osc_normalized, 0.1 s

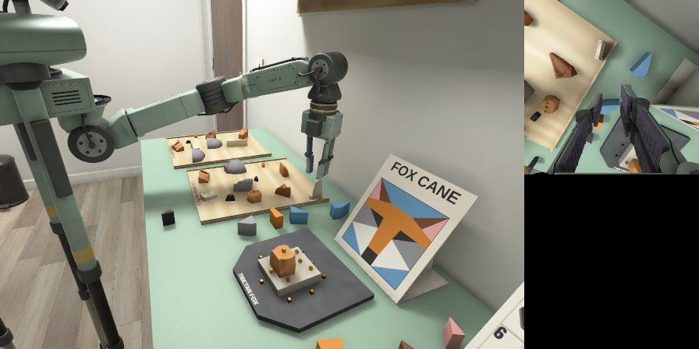R 600 -490 988, 0 0 -100, 12 -99 0, 26. Base. Camera 11 -869 1311, 64 62 -45, 71 -71 2

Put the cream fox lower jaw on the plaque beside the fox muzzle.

[0.103, 0.047, -0.033, 0.000, -0.002, -0.120, 0.57, 0.000, 0.000, 0.000]
